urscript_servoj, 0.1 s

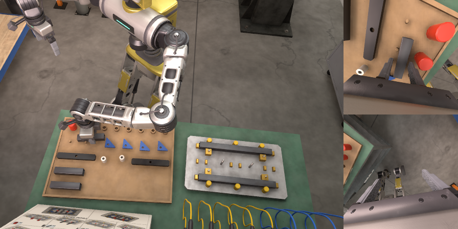R joints 83 53 -57 123 -78 115 -109, 343 -213 226, 0 0 -100, 0 -100 0, 110. L joints 82 37 -93 98 -98 83 18, 452 141 36, 0 0 -100, -69 -72 0, 41. Torso joints 407. Base. Camera 639 666 1032, -42 -31 -85, -66 75 6
servoj([1.4489, 0.9327, -0.9926, 2.1479, -1.3589, 2.0097, -1.9002]) # right
rq_move(0) # right
servoj([1.4233, 0.6384, -1.6234, 1.7024, -1.7091, 1.4448, 0.3100]) # left
rq_move(161) # left
set_torso([0.407])
set_base([0.000, 0.000, 0.0000])

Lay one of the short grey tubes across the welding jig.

rq_move(253) # left
set_base([0.000, 0.000, 0.0001])
